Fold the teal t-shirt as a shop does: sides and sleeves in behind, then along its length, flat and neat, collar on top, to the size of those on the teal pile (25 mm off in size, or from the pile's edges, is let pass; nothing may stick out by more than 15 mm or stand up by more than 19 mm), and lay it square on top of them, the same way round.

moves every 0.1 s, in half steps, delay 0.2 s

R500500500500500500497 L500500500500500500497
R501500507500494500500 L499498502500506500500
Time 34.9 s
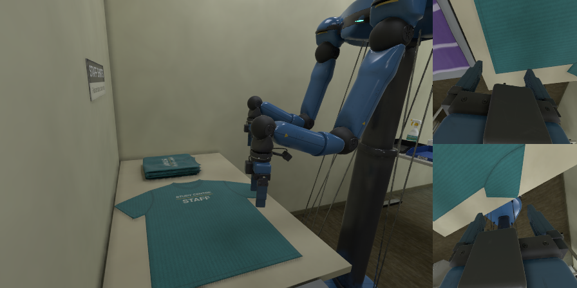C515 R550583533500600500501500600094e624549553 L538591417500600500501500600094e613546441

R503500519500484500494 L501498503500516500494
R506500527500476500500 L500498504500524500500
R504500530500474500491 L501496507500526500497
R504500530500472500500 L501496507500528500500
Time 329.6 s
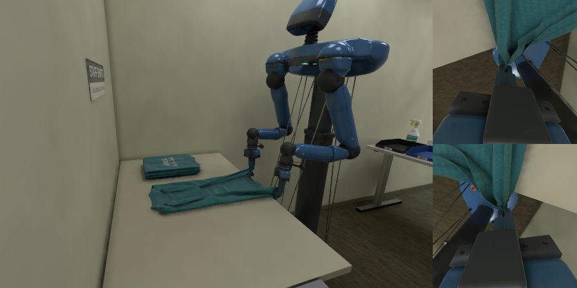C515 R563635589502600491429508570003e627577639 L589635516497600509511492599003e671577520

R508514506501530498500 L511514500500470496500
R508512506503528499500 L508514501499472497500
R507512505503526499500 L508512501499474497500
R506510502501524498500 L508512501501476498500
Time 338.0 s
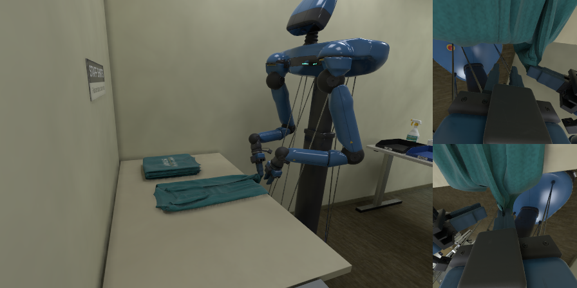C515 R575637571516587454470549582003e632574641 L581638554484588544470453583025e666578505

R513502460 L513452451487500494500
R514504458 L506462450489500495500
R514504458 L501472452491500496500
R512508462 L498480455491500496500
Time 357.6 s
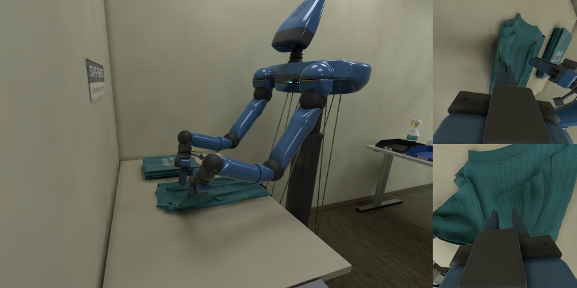C515 R463625509495599483467514593030e526582569 L478616470463578551474439575002e566591480

hold
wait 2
R501508494502500501500
R500518489504500500500
R502522486507500499500
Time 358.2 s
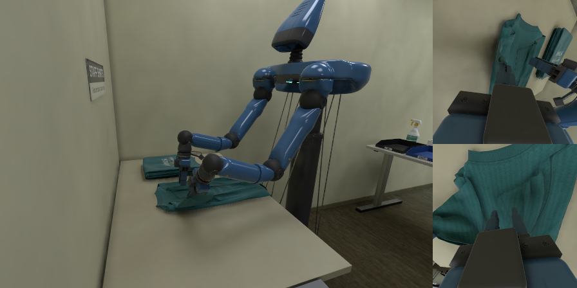C515 R462625509495599484467514593030e526582569 L478616469463578551474439575002e566591480

R502524486507500499504
R502524486507500499500
R504526486507500499500
R502524486507498499500
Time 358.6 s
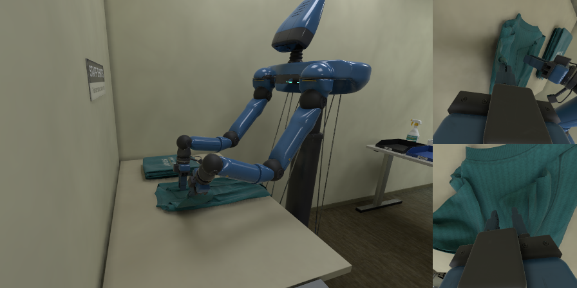C515 R463630506496599489467509594030e525579566 L478616469463578551474439575002e566591480

R501520487504498500500
R501522494502500501497
R502526501
R502520501
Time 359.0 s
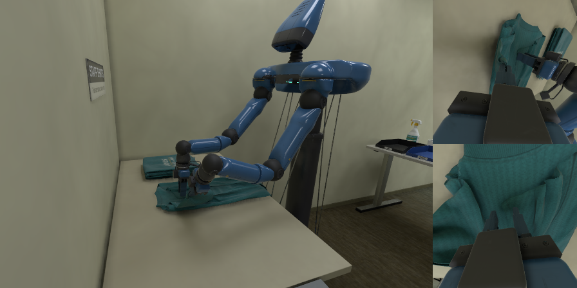C515 R463636503497600493466506594034e523575562 L478616469463578551474439575002e566591480

R502516501
R500510500500500500500
R500506500
hold
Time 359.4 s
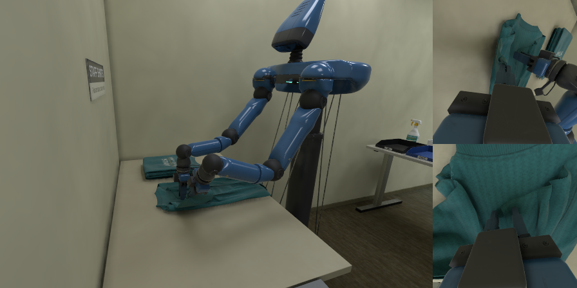C515 R463640503497600493466505594031e523575561 L478616469463578551474439575002e566591480

hold
R500502500500500500496
hold
R500500500500500500496
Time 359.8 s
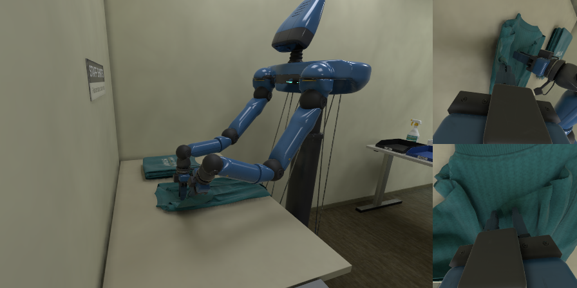C515 R463641503497600493466505594027e523574561 L478616469463578551474439575002e566591480

R500500500498500499500
R499500502498500499495
R498500504498500499500
R498500504498500499495
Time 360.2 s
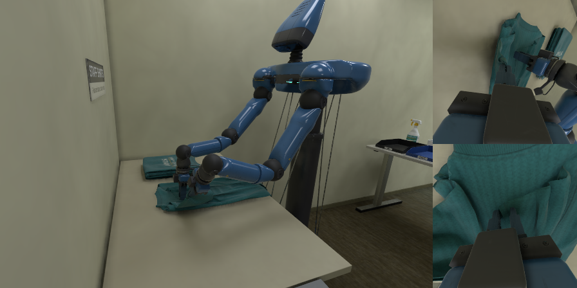C515 R463641503497600493466505594019e523574561 L478616469463578551474439575002e566591480

R499500506498500499500
R499502506498500499496
R499500506498500499500
R498500506498500499497
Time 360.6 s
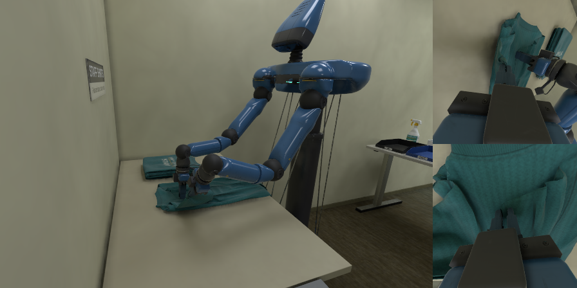C515 R463641504498600492466507594010e523575562 L478616469463578551474439575002e566591480

R498500506
R498500506498500499497
hold
R497500503498500499500
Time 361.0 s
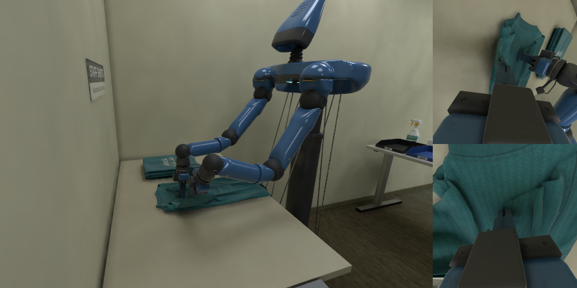C515 R463641505498600491466508594002e523576564 L478616469463578551474439575002e566591480

R498500504
R499500502497500501500
R500500500496500500500
R502498501496500498500
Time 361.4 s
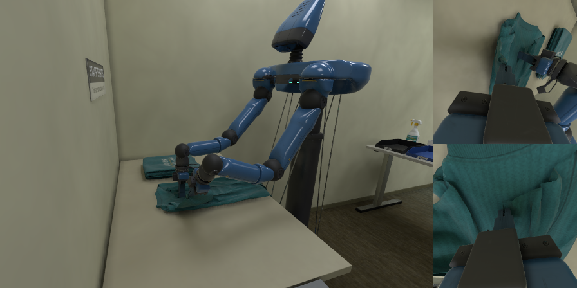C515 R462640506499599489466510594002e523577565 L478616469463578551474439575002e566591480

R500496500
R501494498498500499500
R504488495494500498500
R510482491489502495500
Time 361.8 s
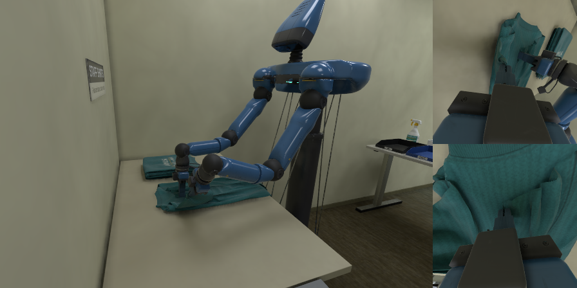C515 R462640506499599487466512593002e523578566 L478616469463578551474439575002e566591480

R516478487487508494500
R522480484488514493500
R527486477487518490500
R531492474487522490500
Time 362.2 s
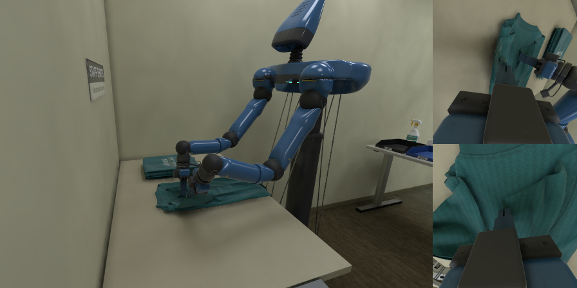C515 R465636504502598479471520593002e525580567 L478616469463578551474439575002e566591480

R533500475490522489500
R532506477490520489500
R527510479489518491500
R520512485491514492500
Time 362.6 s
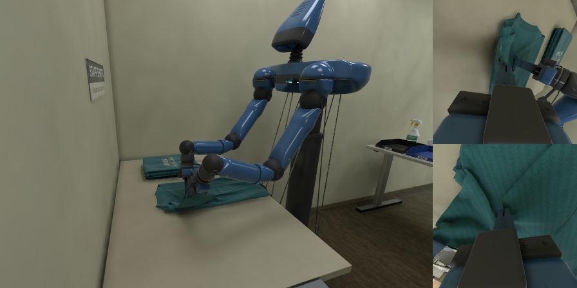C515 R471635498505595470488530595002e528583568 L478616469463578551474439575002e566591480

R514510489492510492500
R508508492495506496500
R503504497
hold
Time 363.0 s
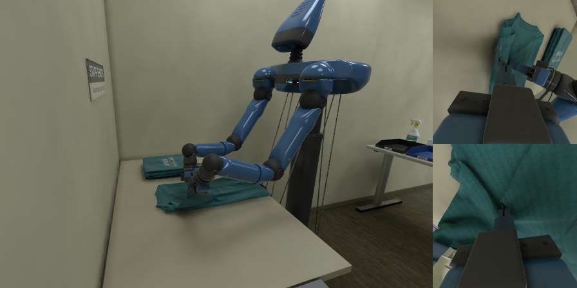C515 R476638495508593464499537593002e530586570 L478616469463578551474439575002e566591480

R500500500
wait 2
R498504504502500501500
R498506506506500502514
R498506504506500502506
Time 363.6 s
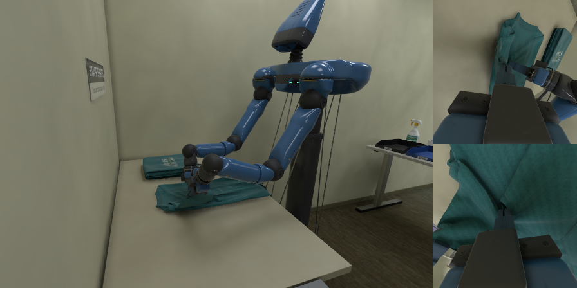C515 R476638495508593463499537593002e531586570 L478616469463578551474439575002e566591480

R500506500502500501512
R502504496
R505502493
R506500492
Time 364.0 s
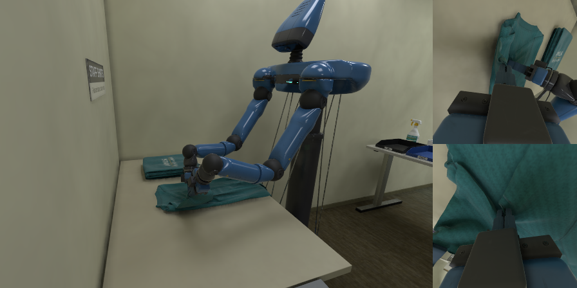C515 R475639495507594466499534594013e531586569 L478616469463578551474439575002e566591480

R508500491
R513498486
R513498484
R511498485
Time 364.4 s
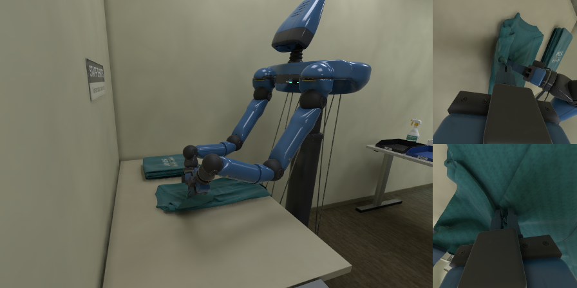C515 R476639494507594466499534594014e531585568 L478616469463578551474439575002e566591480

R508498486
R507490490
R505476498500500500505
R500456511
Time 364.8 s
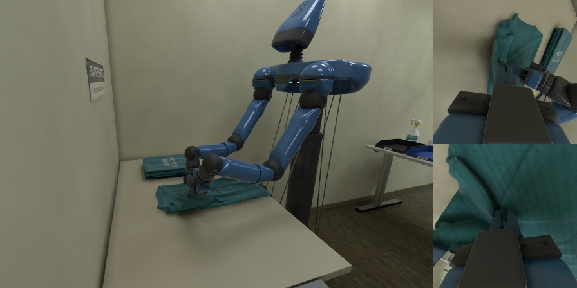C515 R479639490506594466499534594014e532585567 L478616469463578551474439575002e566591480

R492444523500500500503
R485452530501498503500
R480466537503496508500
R476472540503494512500
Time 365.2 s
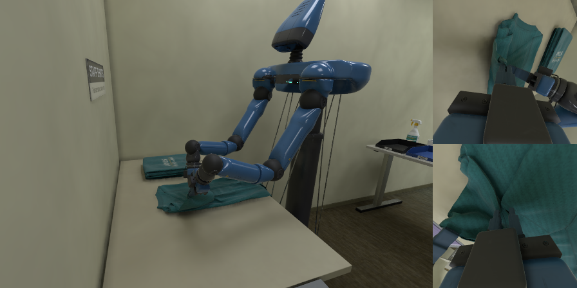C515 R479630492506594466499534594019e532586568 L478616469463578551474439575002e566591480

R474472541503492512505
R471472546503492512500
R470474550503494512507
R468478549505494513500
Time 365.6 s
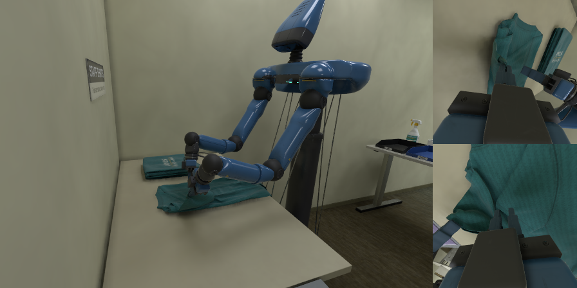C515 R473623501500595468492532594017e531587571 L478616469463578551474439575002e566591480

R467482551505494513508
R464484552503494512500
R462486553502494510500
R462488553504494511500
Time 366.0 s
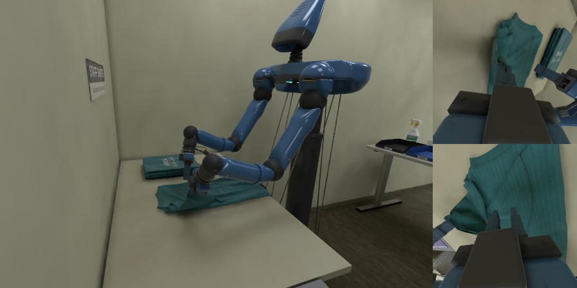C515 R466618512492595471484528595026e531589575 L478616469463578551474439575002e566591480

R459488554504496511504
R455488554503496508500
R452490555503496508500
R454492556504496511500
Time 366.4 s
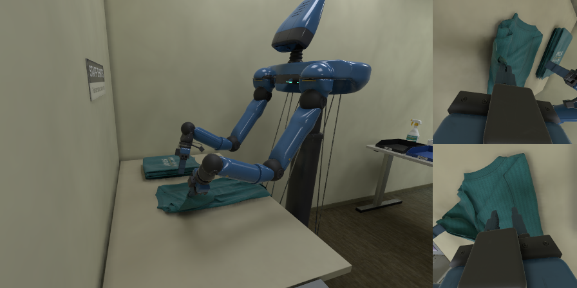C515 R457616524486595472478524594030e528590580 L478616469463578551474439575002e566591480

R455492553504494511503
R456494551504494511500
R457496549503496508500
R458498547503496508500
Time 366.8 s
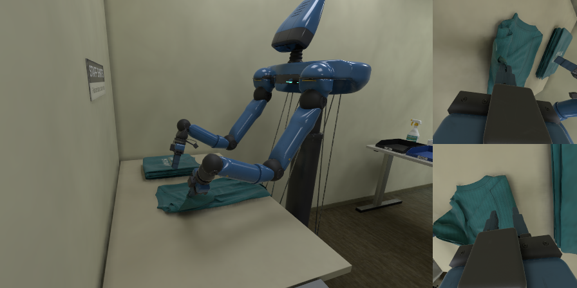C515 R447614536480594474473520594033e525589585 L478616469463578551474439575002e566591480

R458498543503496508503
R461498540503498508500
R465498535503498508500
R480500522
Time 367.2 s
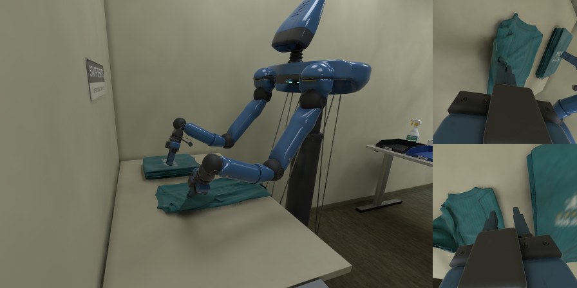C515 R437613547475594475468516593036e521587588 L478616469463578551474439575002e566591480

hold
hold
hold
hold
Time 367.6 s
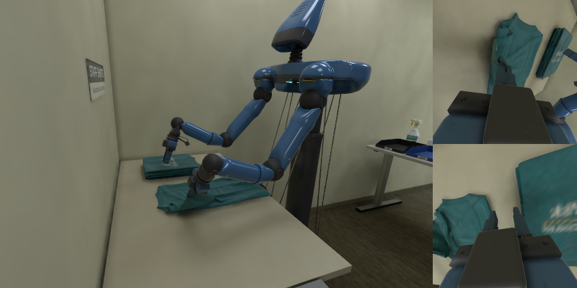C515 R432613552472593476467514593036e519587590 L478616469463578551474439575002e566591480

R498496504498500499500 L498488510501498498500
R494494508496500500500 L494480519499498497500
R491494511 L491476526497498497500
R490494513496500500500 L490476533497498497500
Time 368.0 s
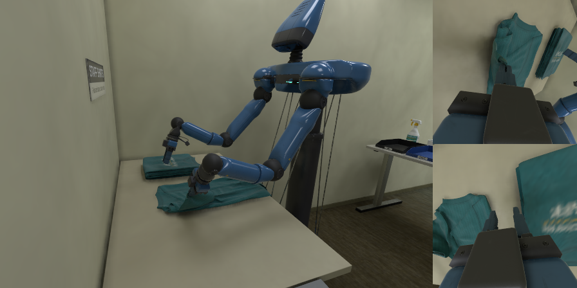C515 R432613552473593476467514593036e519586590 L478615470463578551473439574002e566591480

R489492515494500499500 L489478535495498496500
R489492515494500499500 L488478538495496496500
R489490515494500499500 L486480542497496497500
R489492515496500500500 L488484543497496497500
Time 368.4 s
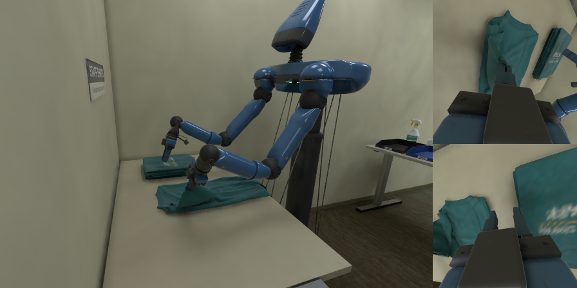C515 R430611555472592472467518593036e518586592 L476610477465581548470442576002e563591483

R489492515496500500500 L489492545495496496500
R487494514494502499500 L488498547494496493500
R491494511 L486504548495496491500
R492494508497500501500 L484510552495496491500
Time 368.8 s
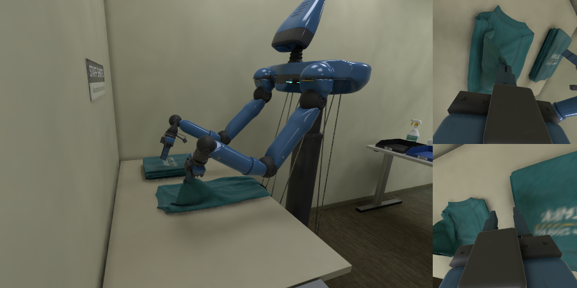C515 R427610558473591469467522592036e516585595 L473607486466583544466446577002e561591488

R496496505 L485518555495494491500
L487524555495494491500
L490526554495494491500
L490526554495494491500
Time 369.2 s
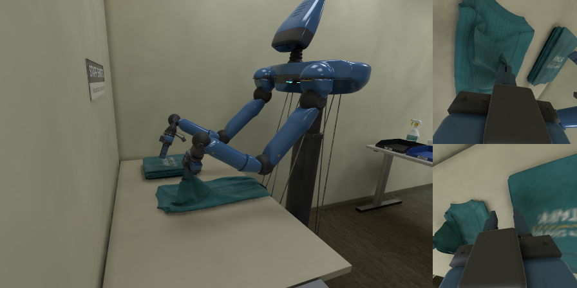C515 R425609560472590466467524591036e515584596 L470610498470587539459451577002e558590494

L489528550495494491500
L492530544497494492500
L491532540496494494500
L494534539497496492500
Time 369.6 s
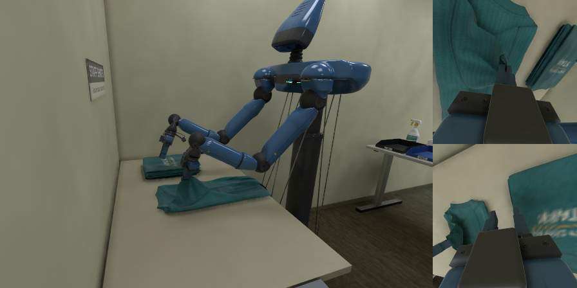C515 R425609560472590467467524591036e515584596 L467616510475591534453458577002e556590501

L497536538499496493500
L497536536499494493500
L499536532496494494500
L499534528496496494500
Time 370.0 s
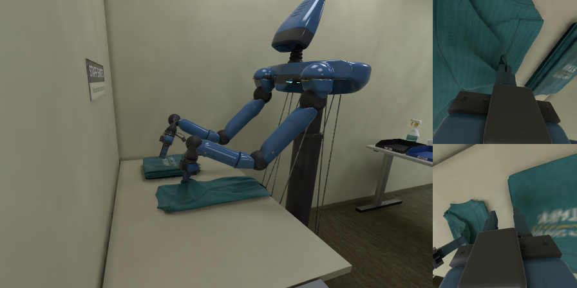C515 R425609560472590467467524591036e515584596 L465624519479592532448462576002e555589505

L500532526498496495500
L498528521498496495500
L498526519498496495500
L497522516
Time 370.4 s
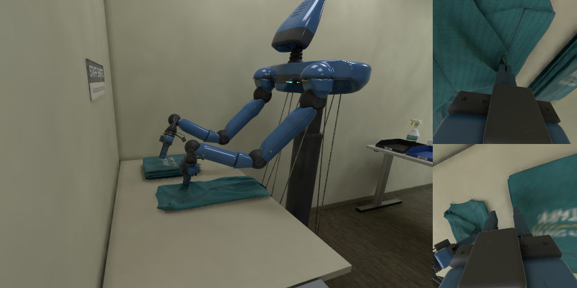C515 R425609560472590467467524591036e515584596 L465632526482594529443466575002e554588508

L500514511498498499500
hold
hold
hold
